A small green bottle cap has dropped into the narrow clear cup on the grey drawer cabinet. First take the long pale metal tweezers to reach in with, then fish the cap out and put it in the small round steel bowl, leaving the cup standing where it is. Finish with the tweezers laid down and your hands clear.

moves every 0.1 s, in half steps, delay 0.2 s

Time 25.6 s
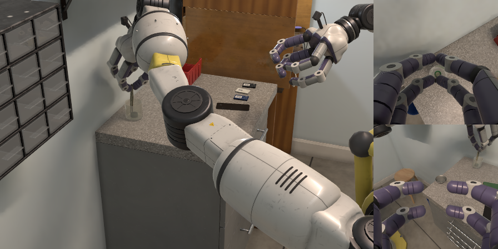C529 R573669640417543465464505593044t529465711i529535710m471535710r471465710e753676677 L448687670470587539579500561000t529511734i529487735m471486734r471513735e500650528

hold
Lt500498500i500502499m500504499r500497499
Lt500493497i500510495m500511495r500490495
Lt500487494i500518491m500519491r500481491
Lt500483492i500524488m500524488r500476488
Li500523489
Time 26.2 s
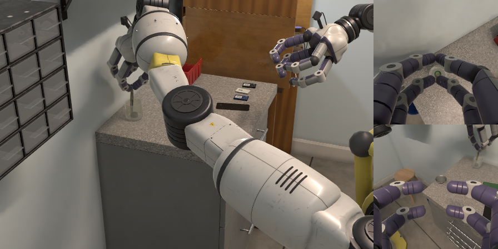C529 R573669640417543465464505593044t529465711i529535710m471535710r471465710e753676677 L448687670470587539579500561000t529510734i529489734m471488734r471512734e500650528

hold
L500498500
L500488500t500485493
L500476500
L502462501
L502454501
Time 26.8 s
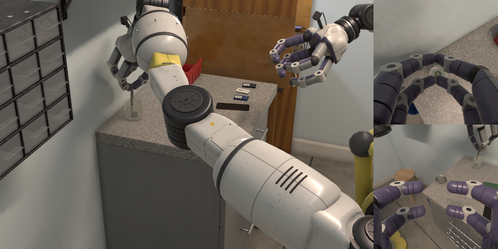C529 R573670640417543465464505593044t529465711i529535710m471535710r471465710e753676677 L448686670470587539579500561000t529509733i529489733m471489733r471511733e501649528

L500450500
L500452500
L502456501
L500466500499498502500
L498480501
